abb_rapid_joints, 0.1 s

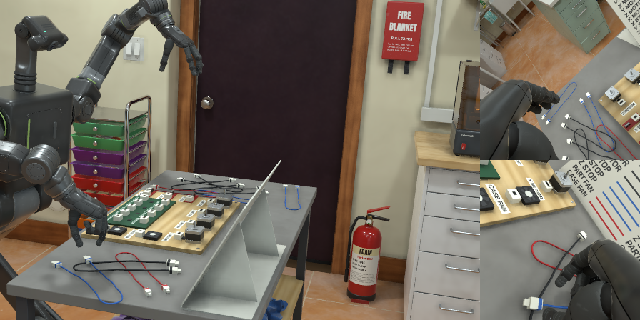R joints 123 69 -123 96 -68 46 158, 515 -340 918, 0 0 -100, 76 65 0, 16, tips 15 25 124, 15 69 125, 7 43 74, -10 41 66, -21 39 60. L joints 4 137 39 99 124 -77 35, 405 266 1262, 0 0 -100, -100 0 0, 96, tips 15 12 123, 21 -106 124, 4 -106 125, -13 -107 122, -28 -104 102. Torso joints 230. Base. Camera 1382 -1501 1498, -38 89 -25, 91 40 5
T_ROB_R: MoveAbsJ [122.6,68.9,-123.0,96.3,-68.0,46.2,157.6], vmax, fine, tool0;
T_ROB_R: g_MoveTo 16.1;
T_ROB_R: Set_thumb [15.0,24.8,124.3];
T_ROB_R: Set_index [15.4,68.6,125.1];
T_ROB_R: Set_middle [6.6,43.4,73.6];
T_ROB_R: Set_ring [-9.9,40.5,66.1];
T_ROB_R: Set_little [-21.5,38.9,59.5];
T_ROB_L: MoveAbsJ [4.0,136.7,39.2,98.6,123.6,-76.5,35.0], vmax, fine, tool0;
T_ROB_L: g_MoveTo 96.0;
T_ROB_L: Set_thumb [15.0,12.0,123.1];
T_ROB_L: Set_index [21.1,-105.6,124.2];
T_ROB_L: Set_middle [4.0,-106.2,125.3];
T_ROB_L: Set_ring [-12.6,-106.9,121.5];
T_ROB_L: Set_little [-28.2,-104.4,102.2];
Set_torso [229.9];
Set_base [0.0,0.0,0.0];

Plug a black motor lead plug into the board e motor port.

T_ROB_R: MoveAbsJ [119.2,67.0,-120.2,92.7,-63.2,44.9,148.8], vmax, fine, tool0;
T_ROB_R: g_MoveTo 16.5;
T_ROB_R: Set_thumb [15.0,24.5,123.9];
T_ROB_R: Set_index [15.2,68.7,125.1];
T_ROB_R: Set_middle [6.6,43.4,73.8];
T_ROB_R: Set_ring [-9.9,40.6,66.4];
T_ROB_R: Set_little [-21.2,38.8,59.4];
Set_base [0.1,0.0,0.0];
